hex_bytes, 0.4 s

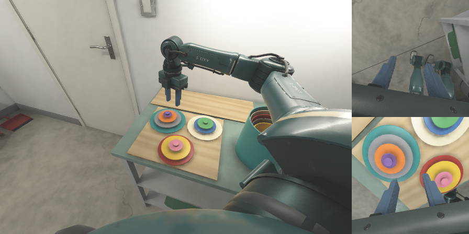R -12 351 494, 0 100 -1, 74 0 -67, 43. L -449 246 80, 0 100 0, 82 0 57, 50. Base. Head -35 42. Camera 528, 0 67 74, 100 0 0

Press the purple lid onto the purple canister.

8AE5D3A61808805746A5C8008008008008008008A8800800800800800
